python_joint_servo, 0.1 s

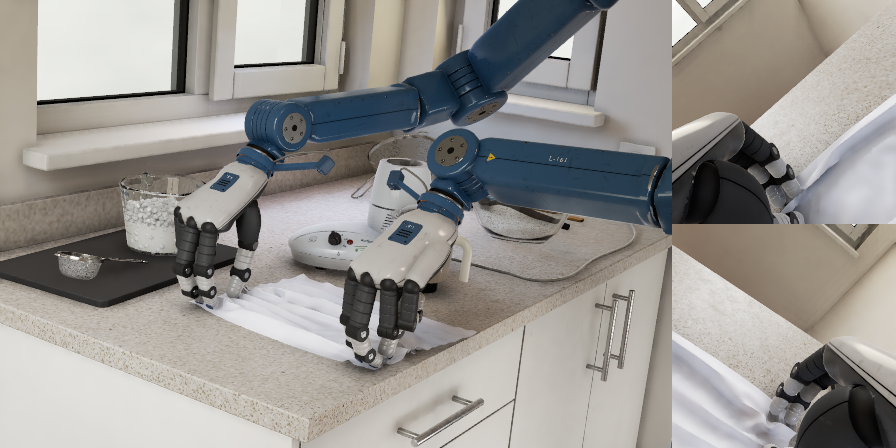R joints -31 44 28 101 54 -49 -6, 471 -700 21, 0 0 -100, 99 -12 0, 34, tips 21 39 176, 34 94 178, 9 95 178, -14 58 93, -31 55 84. L joints 48 -18 -97 74 13 -85 90, 498 -394 21, -1 0 -100, -99 14 1, 14, tips 21 -49 177, 34 -84 178, 9 -85 178, -14 -57 94, -30 -55 85. Torso joints 621. Camera 1674 309 532, -81 -54 -24, -57 82 8
right.servo_j([-0.545, 0.761, 0.484, 1.756, 0.937, -0.859, -0.111])
right.gripper.move(0.034)
right.move_thumb(0.021, 0.039, 0.176)
right.move_index(0.034, 0.094, 0.178)
right.move_middle(0.009, 0.095, 0.178)
right.move_ring(-0.014, 0.058, 0.093)
right.move_little(-0.031, 0.055, 0.084)
left.servo_j([0.835, -0.307, -1.688, 1.288, 0.228, -1.481, 1.576])
left.gripper.move(0.014)
left.move_thumb(0.021, -0.049, 0.177)
left.move_index(0.034, -0.084, 0.178)
left.move_middle(0.009, -0.085, 0.178)
left.move_ring(-0.014, -0.057, 0.094)
left.move_little(-0.030, -0.055, 0.085)
torso.move(0.621)

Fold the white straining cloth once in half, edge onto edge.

right.servo_j([-0.552, 0.761, 0.485, 1.756, 0.938, -0.863, -0.112])
right.gripper.move(0.029)
right.move_thumb(0.021, 0.042, 0.176)
right.move_index(0.034, 0.091, 0.178)
right.move_middle(0.009, 0.091, 0.178)
right.move_ring(-0.014, 0.058, 0.094)
right.move_little(-0.030, 0.055, 0.084)
left.servo_j([0.829, -0.309, -1.691, 1.288, 0.227, -1.486, 1.577])
left.gripper.move(0.006)
left.move_thumb(0.021, -0.053, 0.177)
left.move_index(0.034, -0.079, 0.178)
left.move_middle(0.009, -0.081, 0.178)
left.move_little(-0.030, -0.056, 0.085)
